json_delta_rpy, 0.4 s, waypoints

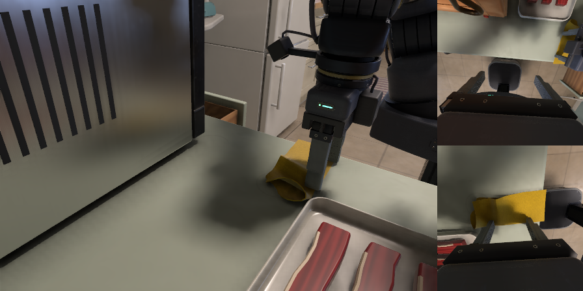R 516 -236 894, 0 0 -100, -100 -1 0, 70. L 444 -45 1054, 0 0 -100, 0 -100 0, 110. Camera 901 -153 1130, -72 -48 -49, -57 82 2

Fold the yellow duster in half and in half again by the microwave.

{"right": {"position": {"x": -1.0, "y": -3.9, "z": 0.4}, "rotation": {"roll": 0.0, "pitch": -1.7, "yaw": 0.0}, "grip": 0.70}, "left": {"position": {"x": -0.2, "y": -0.5, "z": -0.4}, "rotation": {"roll": 0.0, "pitch": -0.1, "yaw": 0.0}}}
